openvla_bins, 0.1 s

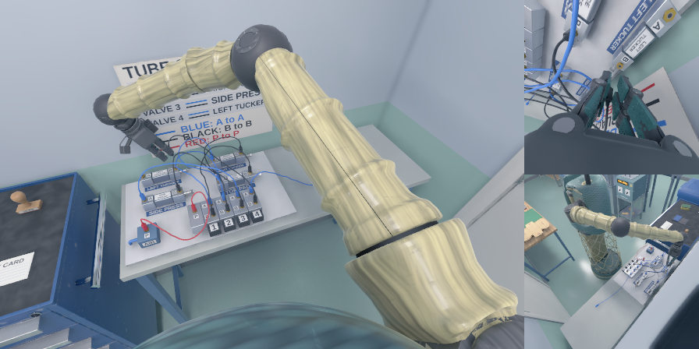R -349 -79 895, 31 44 84, -65 -55 53, 14. Base. Head -18 47. Camera 764, 0 -68 -73

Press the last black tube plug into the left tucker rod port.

126 133 134 128 129 127 0 128 128 128 128 128
